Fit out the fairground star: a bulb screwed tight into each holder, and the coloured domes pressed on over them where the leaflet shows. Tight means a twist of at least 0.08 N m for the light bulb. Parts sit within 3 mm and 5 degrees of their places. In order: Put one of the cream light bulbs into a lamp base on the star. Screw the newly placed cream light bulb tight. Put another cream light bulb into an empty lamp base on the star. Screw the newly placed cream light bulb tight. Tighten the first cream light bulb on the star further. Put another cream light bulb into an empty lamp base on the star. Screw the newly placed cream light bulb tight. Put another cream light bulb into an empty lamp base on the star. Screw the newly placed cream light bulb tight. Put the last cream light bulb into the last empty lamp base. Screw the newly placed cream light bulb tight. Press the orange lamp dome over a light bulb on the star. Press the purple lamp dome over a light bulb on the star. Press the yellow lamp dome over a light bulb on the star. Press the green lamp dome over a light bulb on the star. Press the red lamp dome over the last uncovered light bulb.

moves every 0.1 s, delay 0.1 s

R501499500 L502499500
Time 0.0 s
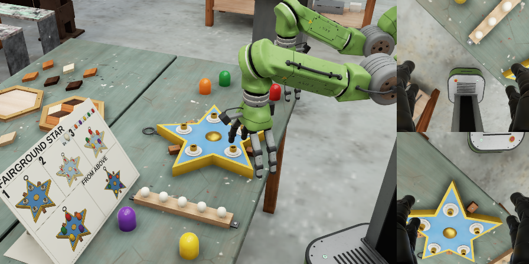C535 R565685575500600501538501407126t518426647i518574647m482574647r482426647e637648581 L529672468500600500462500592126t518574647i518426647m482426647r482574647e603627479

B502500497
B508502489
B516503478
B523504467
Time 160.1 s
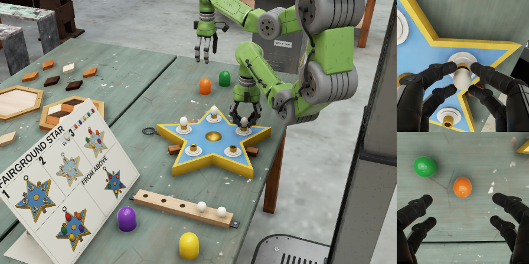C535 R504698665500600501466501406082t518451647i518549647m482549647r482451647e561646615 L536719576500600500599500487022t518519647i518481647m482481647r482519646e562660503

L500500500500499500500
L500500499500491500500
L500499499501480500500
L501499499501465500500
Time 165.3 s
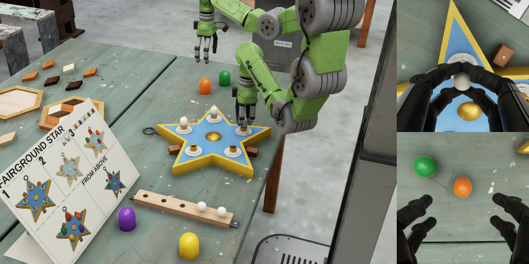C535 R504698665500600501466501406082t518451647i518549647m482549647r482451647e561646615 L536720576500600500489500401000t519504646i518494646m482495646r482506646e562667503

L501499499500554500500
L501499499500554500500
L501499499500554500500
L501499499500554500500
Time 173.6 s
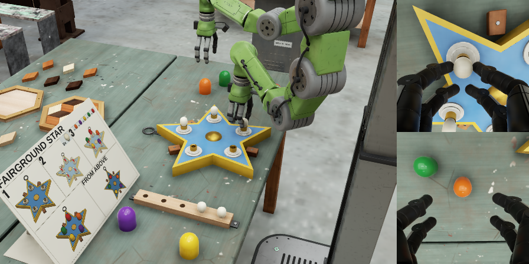C535 R504698665500600501466501406082t518451647i518549647m482549647r482451647e561646615 L532720579500600500452500412023t519520647i518480647m482490647r482510647e560667507

L501500500500511500500m500505500r500495500
L502500501500515500500t500498499i500502499m500501499r500499499
L503499502500521500500t500493497i500510496m500507496r500493496
L504499502501526500500t500488495i500517493m500514492r500486492
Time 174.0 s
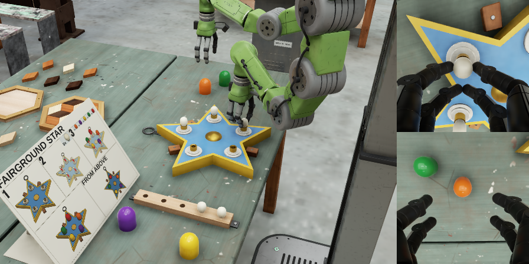C535 R504698665500600501466501406082t518451647i518549647m482549647r482451647e561646615 L533720579500600499433500426022t519519647i518481647m482493646r482507646e560666507

L504499502501529500500t500485494i500521491m500518490r500482490
L505499501500530500500i500520492m500517491r500483491
L505499501500530500500
L505499500500531500500
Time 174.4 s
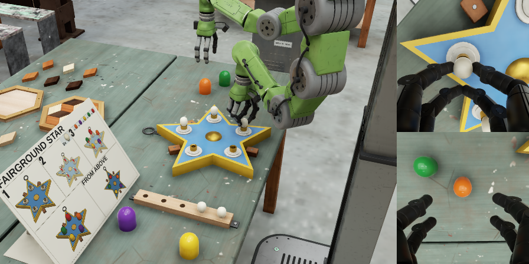C535 R504698665500600501466501406082t518451647i518549647m482549647r482451647e561646615 L535720581500600500405500468019t519518646i518482646m482494645r482505645e560666508

L506499499500531500500
L506499499500530500500
L505499498500530500500
L505499498500530500500
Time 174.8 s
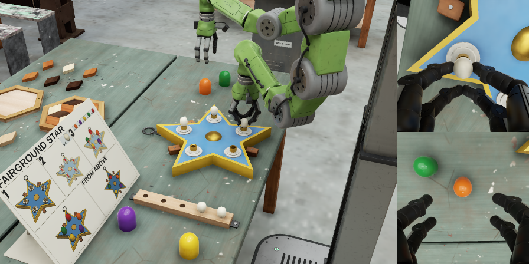C535 R504698665500600501466501406082t518451647i518549647m482549647r482451647e561646615 L537720581500600500400500508019t519518646i518482646m482494645r482505645e561666507

L505499498500530500500
L505499497500531500500
L505499496500531500500
L505499496500530500500
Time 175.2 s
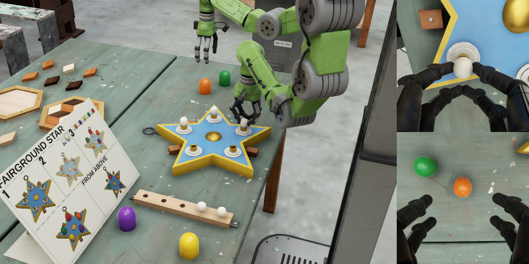C535 R504698665500600501466501406082t518451647i518549647m482549647r482451647e561646615 L539720580500600499415500553019t519518646i518482646m482494645r482505645e561665506

L504499496500530500500
L504499495500530500500
L504499494500530500500
L503499494500531500500
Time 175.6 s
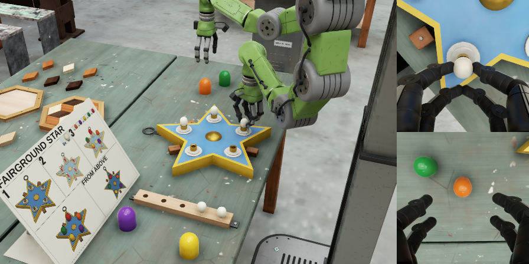C535 R504698665500600501466501406082t518451647i518549647m482549647r482451647e561646615 L540720578500600499447500585019t519518646i518482646m482494645r482505645e562665505

L502499494500531500500
L502499494500530500500
L501499494500530500500
L500499494500531500500
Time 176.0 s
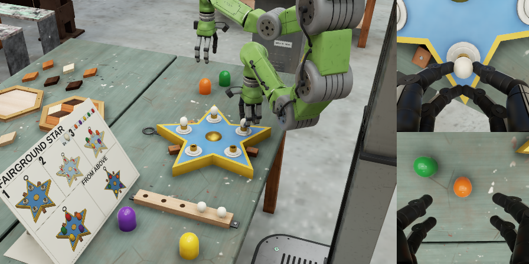C535 R504698665500600501466501406082t518451647i518549647m482549647r482451647e561646615 L541720576500600499491501600019t519518646i518482646m482494645r482505645e563664503

L500499493500531500500
L500499494500531500500
L500500494500531500500
L500500494500531500500
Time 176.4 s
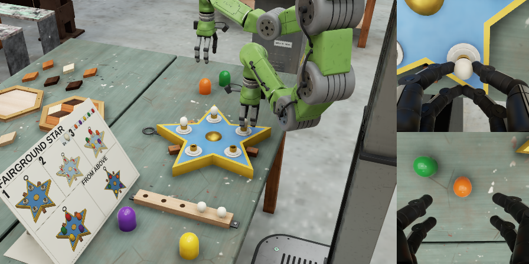C535 R504698665500600501466501406082t518451647i518549647m482549647r482451647e561646615 L540720574500600500537500593019t520518646i518483646m482494645r482505645e563663501

L501500494500530500500
L501500494500528499500
L502500494500524499500
L502500494500519500500t498487495i501517493
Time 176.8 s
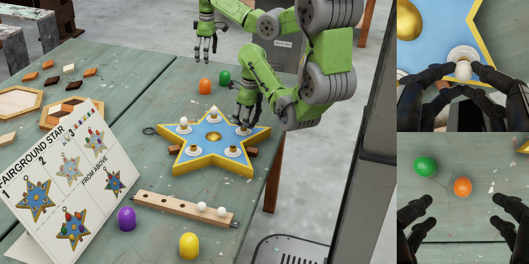C535 R504698665500600501466501406082t518451647i518549647m482549647r482451647e561646614 L538720573499600500571500570016t521516646i518484645m482494645r482505645e563663500

L503500494500513500500i501517493
L504500494499507499500i502517494
L505500494499503499500i502517494
Li502516494
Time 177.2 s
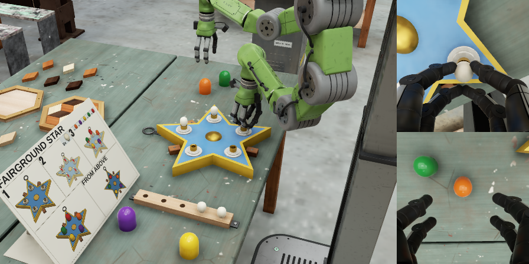C535 R504698665500600501466501406082t518451647i518549647m482549647r482451647e562646614 L538720573499600500580501561015t521516646i518485646m482494645r482505645e563662500

Lt497488495i502516493
Li502516493
L505501495i503516493
L503501496i503516494
L502500498t499491496i502512495m500513494r500487494
L502500498t500497499i501504499m500504498r500496498
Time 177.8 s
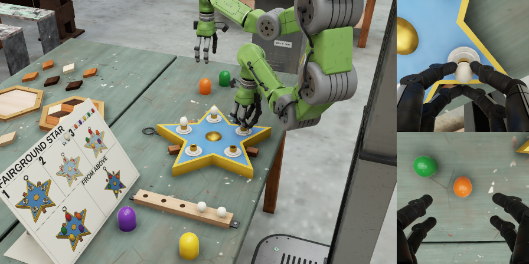C535 R504698665500600501466501406082t518451647i518549647m482549647r482451647e562646614 L537720574499600500580501560014t520516646i518485645m482494645r482505645e563662501

Lt501501500i500499500m500499500r500501500
Lt500502500i500498500m500499500r500501500
Lt500502500i500498500m500498500r500502500
Lt499502500i500498500m500498500r500502500
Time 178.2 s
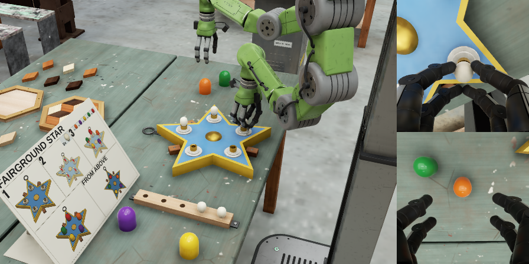C535 R504698665500600501466501406082t518451647i518549647m482549647r482451647e561646614 L538720573500600500580500560020t521518646i518482646m482492645r482507645e563662501

Lt499505500i500494500m500493500r500507500
Lt498513500i500487500m500483501r500518501
Lm500483501r500518501
Lt499506500i500493501m500486501
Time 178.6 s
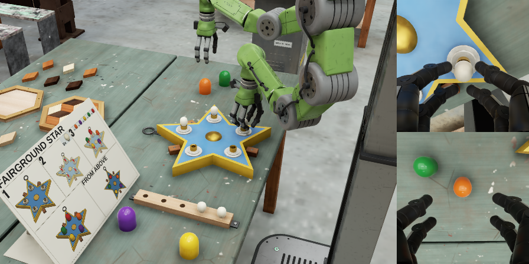C535 R504698665500600501466501406082t518451647i518549647m482549647r482451647e561646615 L538720573500600500580500560040t519529647i518473646m482480646r482521646e563662501

Lt499499500i500500501
Lr500503500
Li500502500
hold
hold
